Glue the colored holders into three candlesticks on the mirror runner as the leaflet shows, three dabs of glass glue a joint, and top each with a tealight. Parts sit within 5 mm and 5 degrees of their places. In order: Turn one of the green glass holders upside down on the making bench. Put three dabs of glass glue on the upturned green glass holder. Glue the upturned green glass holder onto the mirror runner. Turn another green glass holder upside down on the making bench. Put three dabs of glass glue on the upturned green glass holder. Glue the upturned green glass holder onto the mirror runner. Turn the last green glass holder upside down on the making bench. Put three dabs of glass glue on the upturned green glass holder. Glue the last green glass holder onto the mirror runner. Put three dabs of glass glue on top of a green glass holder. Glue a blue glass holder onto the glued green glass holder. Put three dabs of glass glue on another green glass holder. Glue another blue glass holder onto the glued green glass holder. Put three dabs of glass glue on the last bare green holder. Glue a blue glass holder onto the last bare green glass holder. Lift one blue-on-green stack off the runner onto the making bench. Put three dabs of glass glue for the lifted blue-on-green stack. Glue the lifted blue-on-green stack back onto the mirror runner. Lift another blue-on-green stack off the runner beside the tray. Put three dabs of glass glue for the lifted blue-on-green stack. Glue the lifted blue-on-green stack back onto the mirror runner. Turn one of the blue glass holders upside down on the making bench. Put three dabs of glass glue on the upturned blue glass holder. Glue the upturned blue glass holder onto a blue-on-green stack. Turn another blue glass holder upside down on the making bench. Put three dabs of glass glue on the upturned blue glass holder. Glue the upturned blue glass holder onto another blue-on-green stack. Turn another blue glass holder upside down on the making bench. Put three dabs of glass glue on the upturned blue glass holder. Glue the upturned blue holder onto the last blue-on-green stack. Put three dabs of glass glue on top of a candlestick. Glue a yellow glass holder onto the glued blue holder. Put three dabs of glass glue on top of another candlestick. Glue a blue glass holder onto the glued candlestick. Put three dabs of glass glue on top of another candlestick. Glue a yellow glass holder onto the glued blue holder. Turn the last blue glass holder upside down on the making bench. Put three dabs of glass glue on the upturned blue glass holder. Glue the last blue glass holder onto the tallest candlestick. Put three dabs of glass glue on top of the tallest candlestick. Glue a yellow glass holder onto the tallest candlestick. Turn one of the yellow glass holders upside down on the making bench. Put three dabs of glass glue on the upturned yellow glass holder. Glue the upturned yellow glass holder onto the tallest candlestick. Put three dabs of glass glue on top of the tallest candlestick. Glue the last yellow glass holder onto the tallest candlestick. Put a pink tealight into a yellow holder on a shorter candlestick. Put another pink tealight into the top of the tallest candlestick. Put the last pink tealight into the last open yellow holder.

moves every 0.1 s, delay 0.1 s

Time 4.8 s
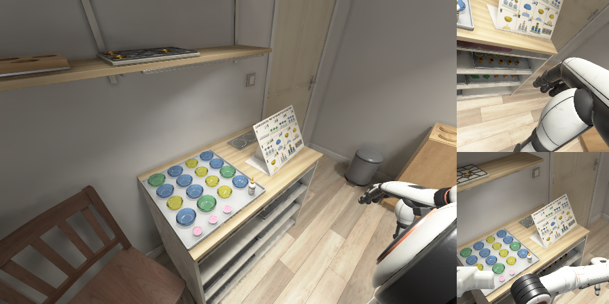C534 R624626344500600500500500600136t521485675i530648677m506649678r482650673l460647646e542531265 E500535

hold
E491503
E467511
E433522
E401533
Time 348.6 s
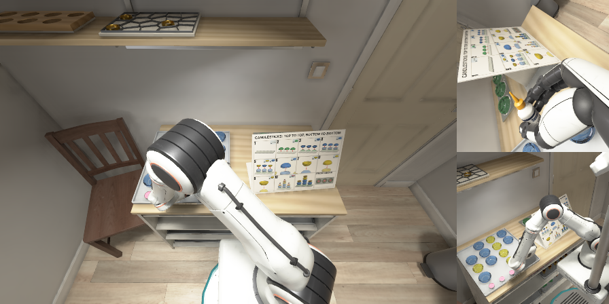C549 R492668378531513594581547467027t521541677i533589678m509590678r486559583l469557575e484557304 E500550

R494508477489493489500
R494508478489493490500
R494509478489493490500
R494508478489493489500
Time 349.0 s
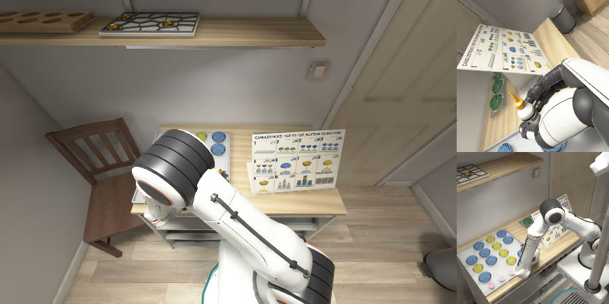C549 R489673368523525594592527471027t521541677i533589678m509590678r486559583l469557575e480558298 E500550

R494508478489493489500
R495510480490493490500
R496512482491494491500
R497513486494496494500
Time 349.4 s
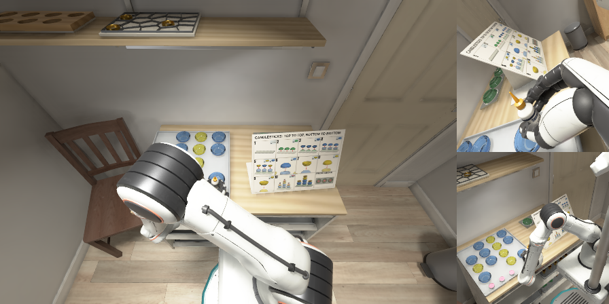C549 R486678358518537591597508478027t521541677i533589678m509590678r486559583l469557575e476559293 E500550

R498514491496497496500
R500516497
R501516500
R501515501
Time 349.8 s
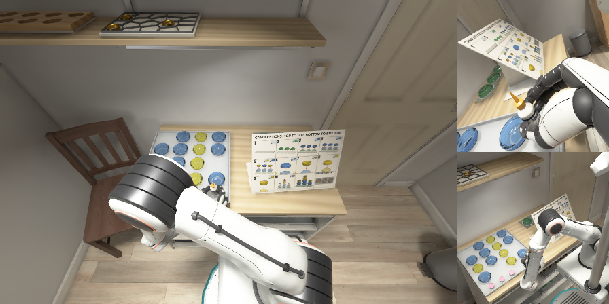C549 R485685355517540590598501482027t521541677i533589678m509590678r486559583l469557575e472564291 E500550

R501512501
R501508500
R501504500
hold
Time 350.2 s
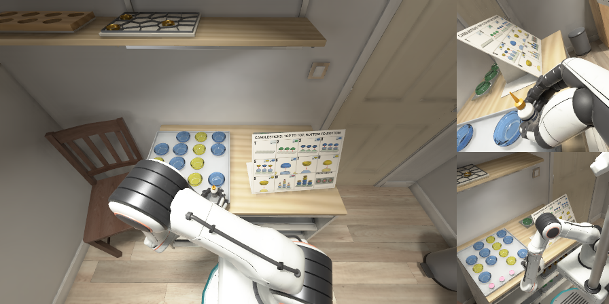C549 R485690355517540590598501481027t521541677i533589678m509590678r486559583l469557575e469569292 E500550

hold
hold
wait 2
R502500500
hold
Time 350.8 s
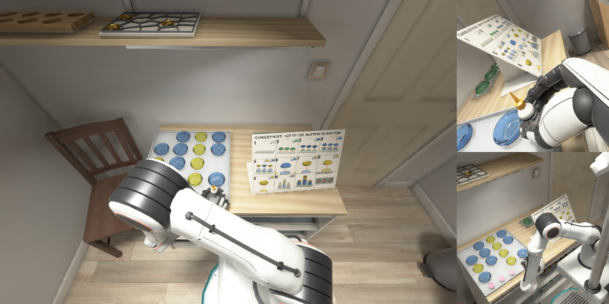C549 R485690355516540590598501481027t521541677i533589678m509590678r486559583l469557575e469569293 E500550

R502500501
hold
hold
hold
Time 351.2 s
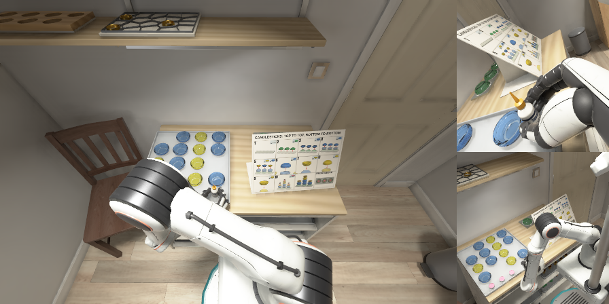C549 R485690356516540590598501481027t521541677i533589678m509590678r486559583l469557575e469569293 E500550

R501500499
R501501499
R502502499
R502502499
R501502498499499500500
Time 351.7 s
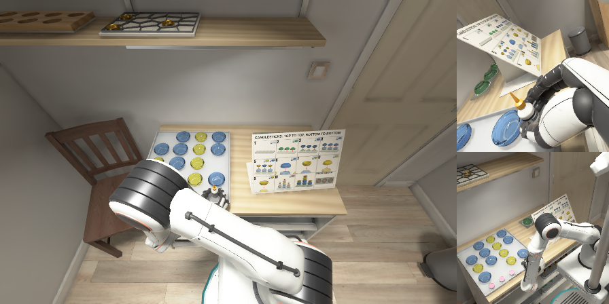C549 R485691356516540590598501481027t521541677i533589678m509590678r486559583l469557575e469570293 E500550

R501503499
R501499500500500500500
hold
hold
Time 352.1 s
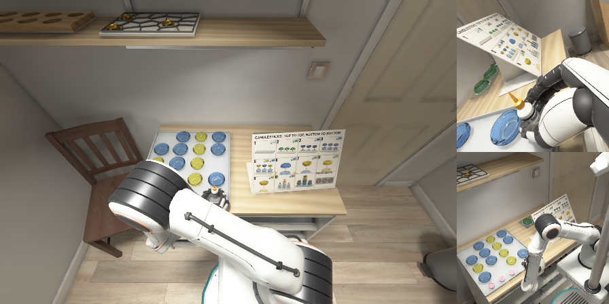C549 R485691355516541590598501482028t521541677i533589678m509590678r486559583l469557575e468570293 E500550

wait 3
Rt501505499i500498500m500497499
Rt500502500i500499500m500499500
Rt500499500i500501500m500501500
Rt500499500m500501500
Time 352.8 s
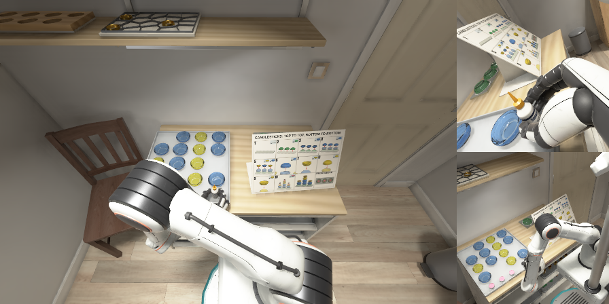C549 R485691355516541590598501482029t522540677i534589678m509591678r486559583l469557575e468570293 E500550

Rt500498500i500502500m500502500
Rt500498500i500503500m500503500
Rt500495500i500507500m500506500r500500502l500500501
Rt500490500i500512500m500510500r500499503l500499502
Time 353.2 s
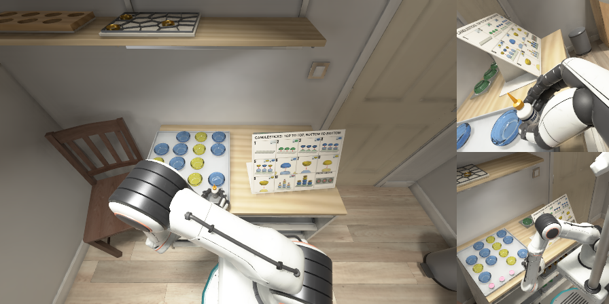C549 R485691355516541590598501482034t521537677i534592678m509594678r486559584l469557575e468570293 E500550

Rt500486500i500515500m500514500
Rt500490500i500512500m500512500r500500503l501500502
Rr500500503l501500502
Rm500502500l501500502
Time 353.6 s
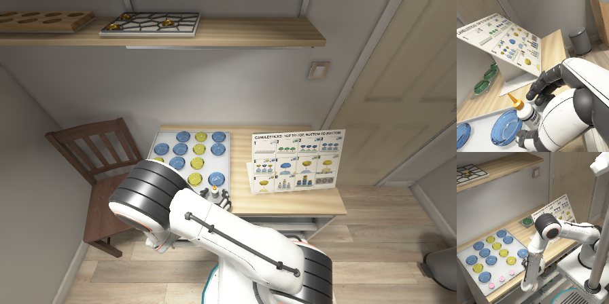C549 R485691355516541590598501482063t521524677i534608678m509609678r486558587l469557578e468570293 E500550

Rr500500503l500500502
Rr500500503l500500502
Rr500500503l500500502
Rr500499502l500500502
Rr500499502l500500502
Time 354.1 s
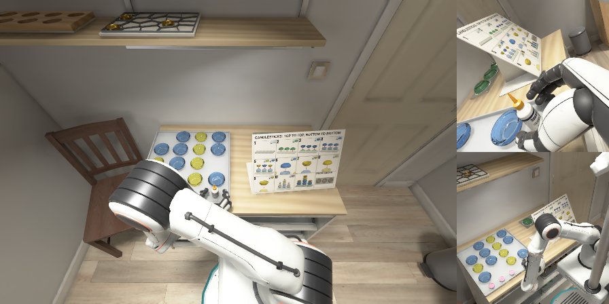C549 R485691355516541590598501482065t521523677i534609678m509610678r486558592l469556582e468570293 E500550

Rl501500502
hold
Rl501499501
Rl500499501
Rt500498500i500502500m500502500
R500497497t500492500i500508500m500508500
R499495493t500487500i500513500m500513500
R499491487t500487500i500513500m500513500
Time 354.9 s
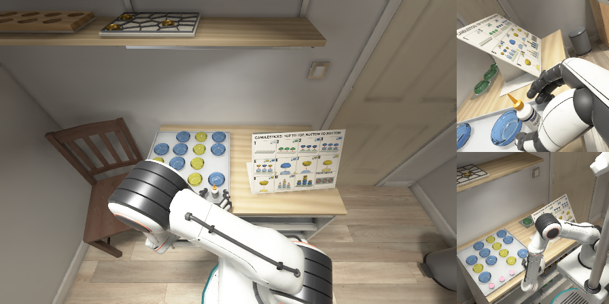C549 R485691354516541590598501482075t521518677i534615678m509615678r486557594l470555584e469569292 E500550

R498487483
R496483480500500502500
R495482479501500503500
R493484482502500507500
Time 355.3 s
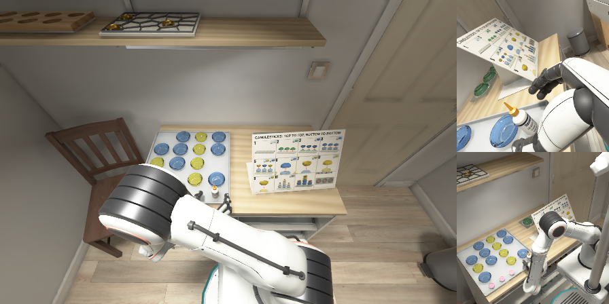C549 R483685347515541590598503482096t521508677i534625678m509625678r486557594l470555584e470564287 E500550

R492487486503500510500
R490489490505500514500
R489491492505501516500
R488491493505500516500
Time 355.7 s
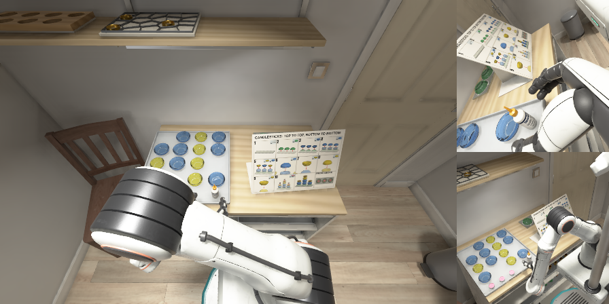C549 R479679341508537592596521483096t521508677i534625678m509625678r486557594l470555584e475557280 E500550

R488491493505500517500
R488491493505500517500
R488491493504501517500
R489492492503501517500
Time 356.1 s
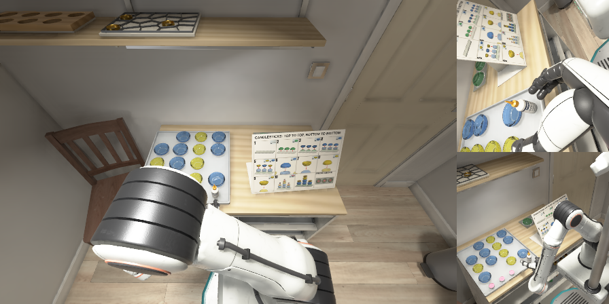C549 R472675338500530595588546486096t521508677i534625678m509625678r486557594l470555584e481550276 E500550

R490492490502502517500
R491492490501502517500
R490492490501502517500
R491493490501503517500
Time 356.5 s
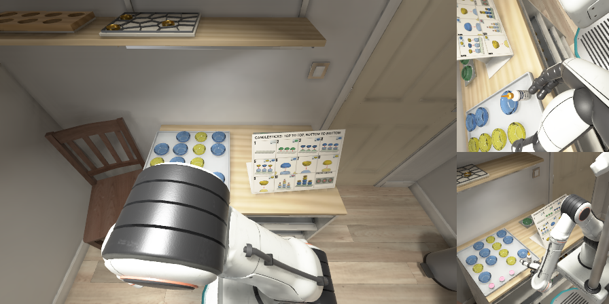C549 R467671334495526596572568486096t521508677i534625678m509625678r486557594l470555584e488544273 E500550

R491494490500503518500
R491494490499503517500
R492494489498503517500
R493495488498504517500
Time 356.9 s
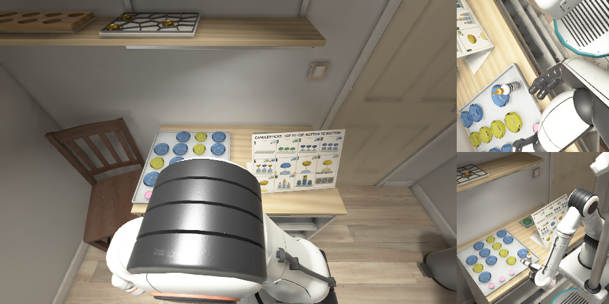C549 R462669329494524597551584483096t521508677i534625678m509625678r486557594l470555584e496539270 E500550

R494495488497505516500
R492495489497505516500
R492495490496505517500
R492496490495506516500
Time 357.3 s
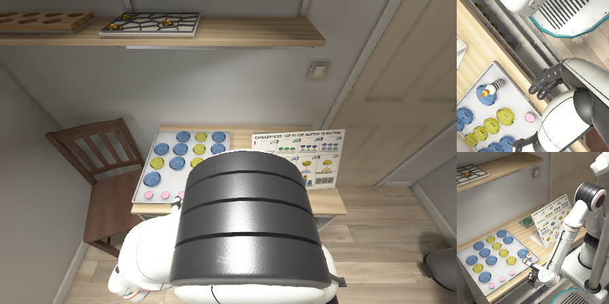C549 R459667324495526597526594477096t521508677i534625678m509625678r486557594l470555584e505534269 E500550

R492495491495506516500
R491495493494506515500
R492496496494507515500
R491496500494509514500
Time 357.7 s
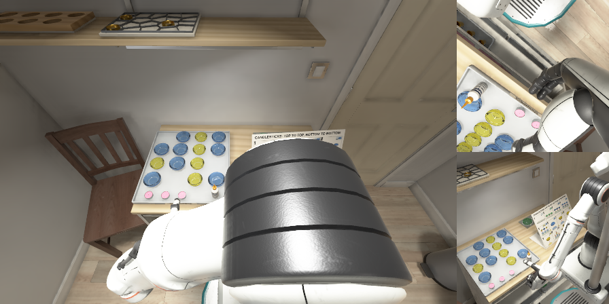C549 R455665320497532595501595468096t521508677i534625678m509625678r486557594l470555584e513531269 E500550

R491495504494510513500
R491494510494511512500
R491493517494512512500
R492494524495513510500
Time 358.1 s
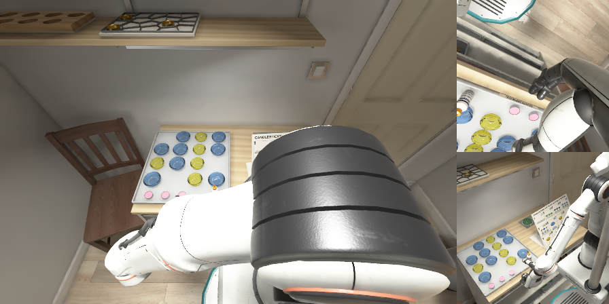C549 R451664323506541591477589462096t521508677i534625678m509625678r486557594l470555584e518530270 E500550

R493495530496514508500
R496496535497515506500
R499496537498516505500
R502497536499517504500
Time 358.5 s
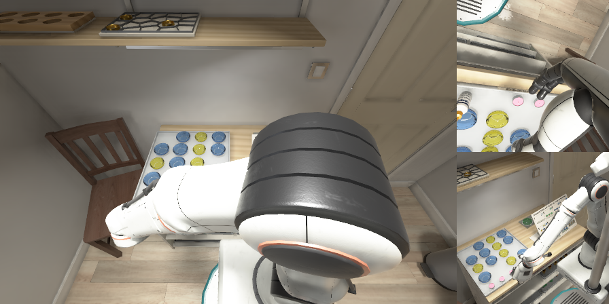C549 R449662336521547586458584464096t521508677i534625678m509625678r486557594l470555584e517530274 E500550

R504498534500517504500
R504499531500517504500
R504500529500516503500
R504501526501516503500
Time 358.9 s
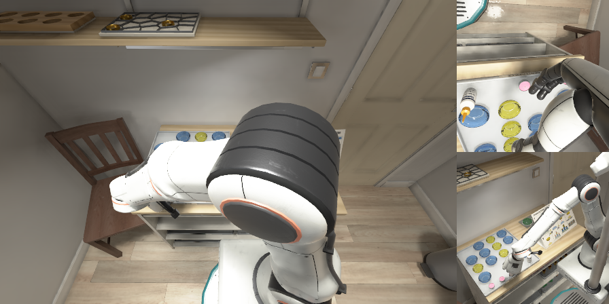C549 R451662350541551576445580476096t521508677i534625678m509625678r486557594l470555584e512533280 E500550

R505500524501517503500
R505500522501516504500
R504501520502516504500
R504502518502517504500
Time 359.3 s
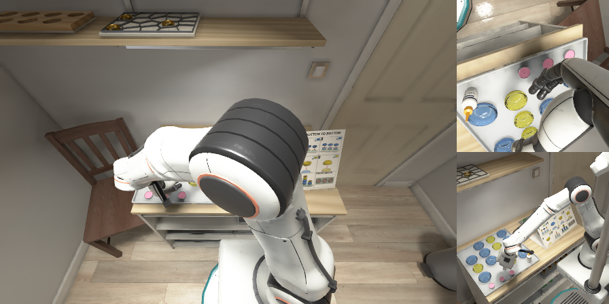C549 R454663360556553564437577492096t521508677i534625678m509625678r486557594l470555584e507536286 E500550

R503502517502516504500
R503501514501514504500
R502500512501512503500
R502500508501508502500
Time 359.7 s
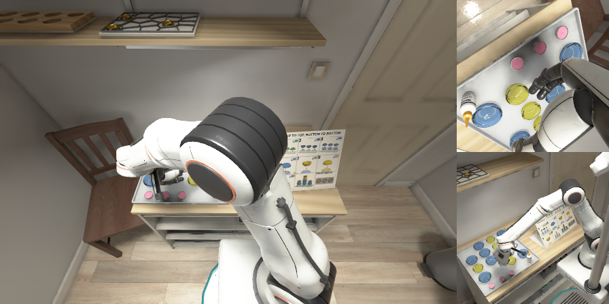C549 R456664367567556549433573509096t521508677i534625678m509625678r486557594l470555584e503539291 E500550

R502500505501505501500
hold
hold
hold
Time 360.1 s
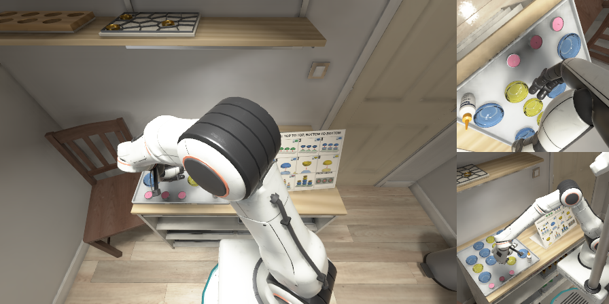C549 R456664368570556545433572514096t521508677i534625678m509625678r486557594l470555584e502540293 E500550

hold
R500499501501502501500
R499500502501504502500
R500501504502508502500
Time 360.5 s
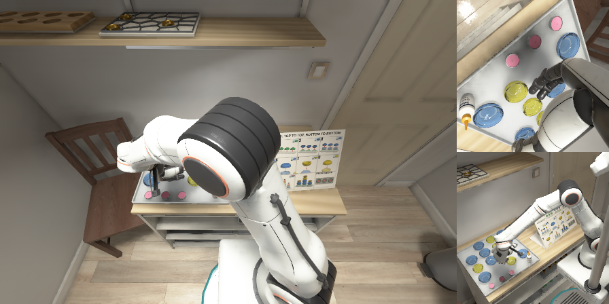C549 R456664369570556544432572516096t521508677i534625678m509625678r486557594l470555584e502540293 E500550

R500502506502512503500
R500503508503514504500
R499502510503515505500
R499502509504516505500
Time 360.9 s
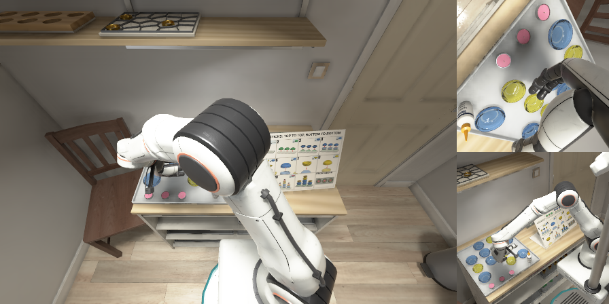C549 R456665371574559532433567531096t521508677i534625678m509625678r486557594l470555584e499542296 E500550

R499502509504516505500
R498501509504516505500
R498501508504516505500
R498502508504516505500
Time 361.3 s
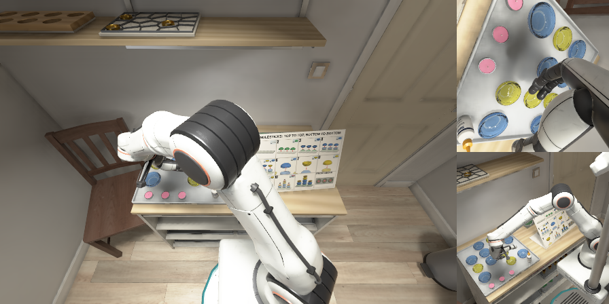C549 R455667375576563516439560551096t521508677i534625678m509625678r486557594l470555584e497545300 E500550

R497503508505516505500
R496502507505515505500
R495501507505515505500
R495501507505515505500
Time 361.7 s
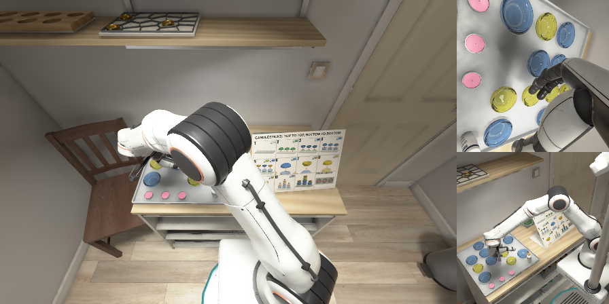C549 R453668377573568502449552569096t521508677i534625678m509625678r486557594l470555584e494548303 E500550

R496502507505515505500
R496502507505516505500
R496501507505515505500
R496502506505515505500
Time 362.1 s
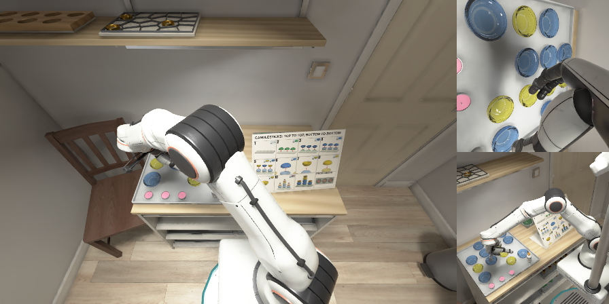C549 R450670380566574490465543583096t521508677i534625678m509625678r486557594l470555584e492552306 E500550

R496501506506515506500
R495501507507515506500
R495500507507515505500
R495500507506515505500
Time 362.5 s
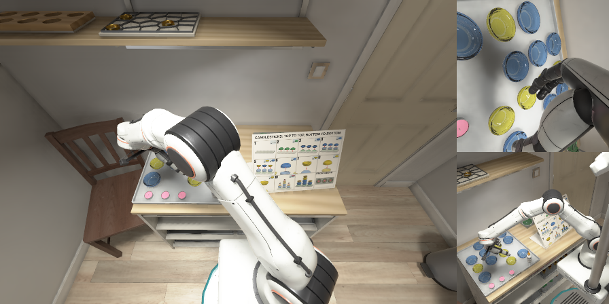C549 R447671383556581482482533593096t521508677i534625678m509625678r486557594l470555584e491554308 E500550

R495501507506515505500
R494501508507515505500
R494500507507515505500
R494500506506515505500
